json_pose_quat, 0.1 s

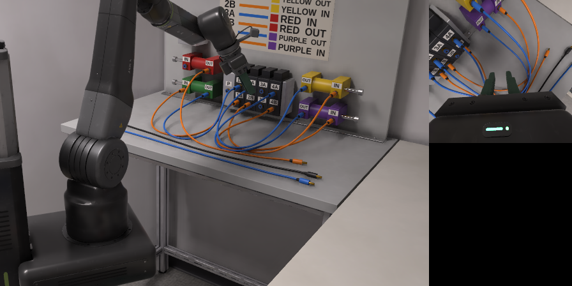R 572 224 165, 49 -9 -87, -18 -98 0, 24. Base. Camera -150 -1106 565, 39 85 -36, 91 -41 4
{"arm": {"position": [0.572, 0.224, 0.165], "rotation": [0.022, 0.961, -0.090, 0.259], "gripper": 0.024}, "base": [0.000, 0.000, 0.000]}

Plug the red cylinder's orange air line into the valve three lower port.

{"arm": {"position": [0.579, 0.172, 0.154], "rotation": [0.042, 0.953, -0.152, 0.257]}}
